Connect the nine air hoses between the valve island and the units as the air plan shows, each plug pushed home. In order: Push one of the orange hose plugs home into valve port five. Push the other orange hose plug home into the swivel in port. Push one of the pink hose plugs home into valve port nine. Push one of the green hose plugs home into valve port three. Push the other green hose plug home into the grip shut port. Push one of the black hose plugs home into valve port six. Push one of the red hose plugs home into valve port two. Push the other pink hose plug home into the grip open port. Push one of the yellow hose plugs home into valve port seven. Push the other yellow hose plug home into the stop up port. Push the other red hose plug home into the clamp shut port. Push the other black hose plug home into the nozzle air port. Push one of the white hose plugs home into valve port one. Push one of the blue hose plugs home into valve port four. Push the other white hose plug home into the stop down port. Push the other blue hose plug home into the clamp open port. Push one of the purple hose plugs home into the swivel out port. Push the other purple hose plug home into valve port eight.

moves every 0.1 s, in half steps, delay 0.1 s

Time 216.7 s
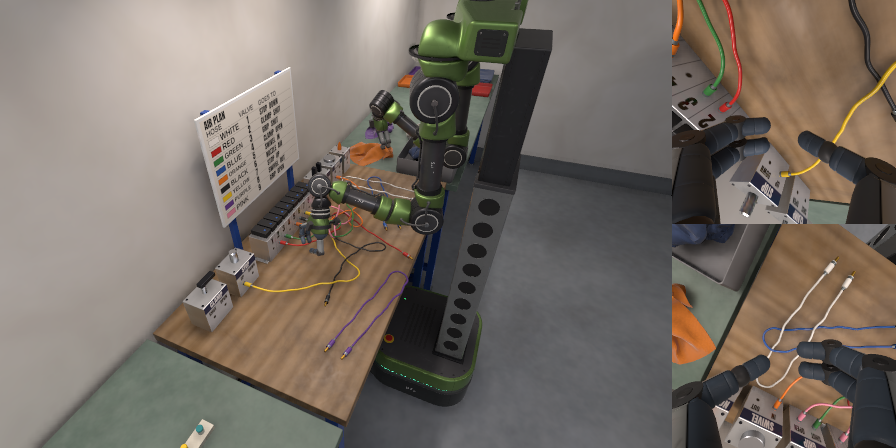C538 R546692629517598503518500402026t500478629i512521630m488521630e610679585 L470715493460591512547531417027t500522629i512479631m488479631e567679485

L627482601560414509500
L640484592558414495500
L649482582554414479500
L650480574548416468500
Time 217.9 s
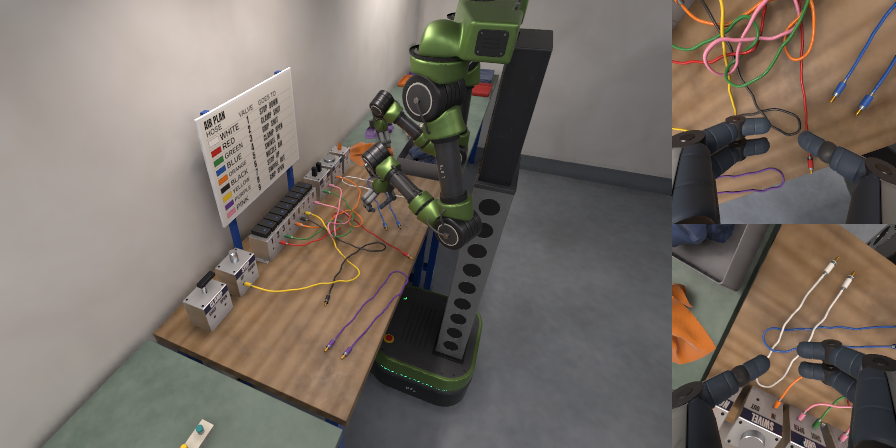C538 R546692629517598503518500402026t500478629i512521630m488521630e610679585 L531706532481598498586518548027t500522629i512479631m488479631e578673461

L566488544491466473500
L539494525
L520498512499490492500
L508498503
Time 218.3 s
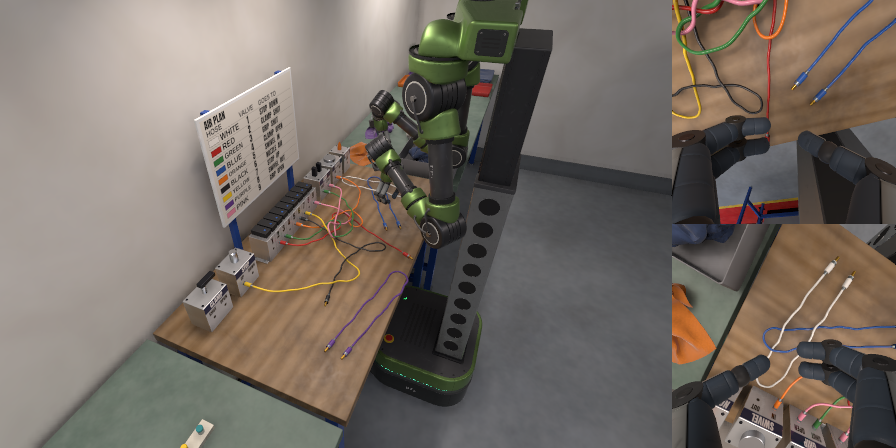C538 R546692630517598503518500402026t500478629i512521630m488521630e610679585 L543703540500599490576507565027t500522629i512479631m488479631e570676464

hold
hold
B500501500
B494507500
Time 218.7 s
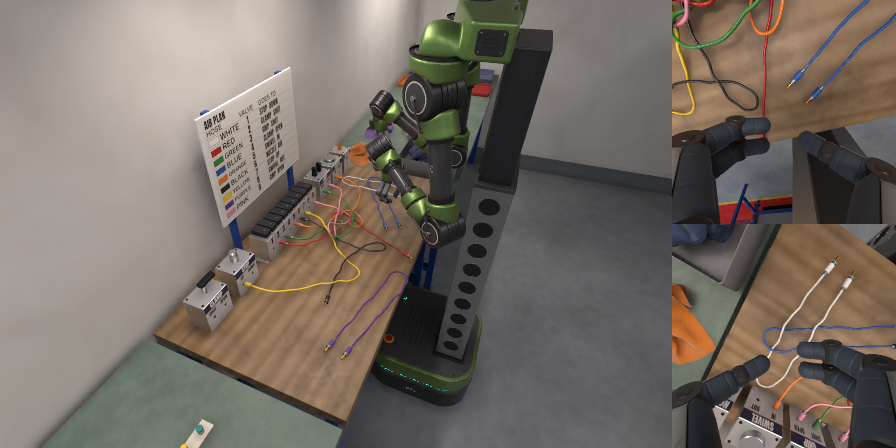C538 R546692629517598503518500402026t500478629i512521630m488521630e610679585 L544703540502600490575505566027t500522629i512479631m488479631e570676464

B484518500
B474530500
B468538500
B466540499
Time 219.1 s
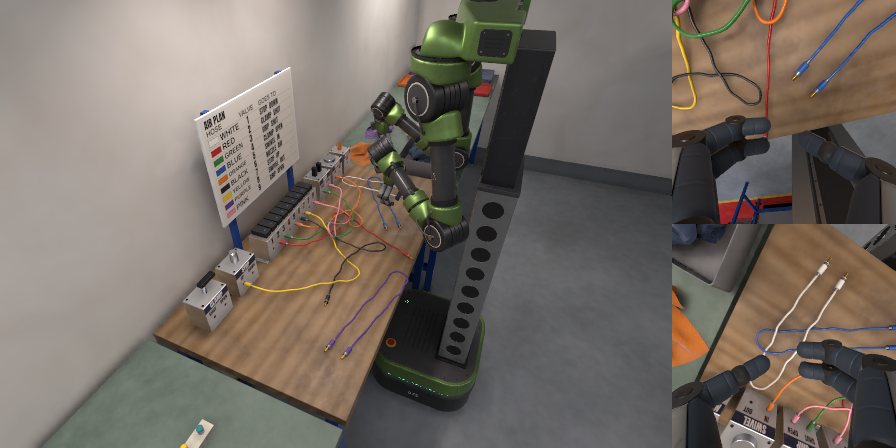C538 R548693623517598502518499402026t500478629i512521630m488521630e613679577 L546703534502599490575506566027t500522629i512479631m488479631e573675455

B469536499
B478526500
B489513500
L496502517
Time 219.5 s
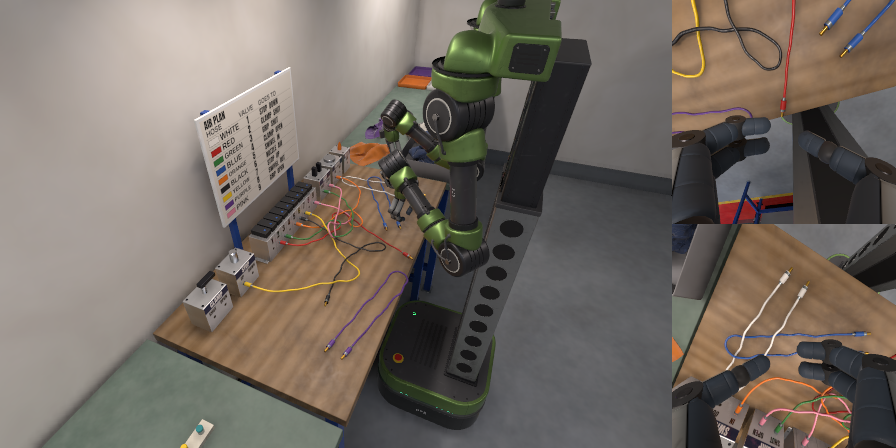C538 R554691600517599504518501402026t500478629i512521630m488521630e618679558 L553703512501600491575505566027t500522629i512479631m488479631e578676437

hold
hold
hold
hold
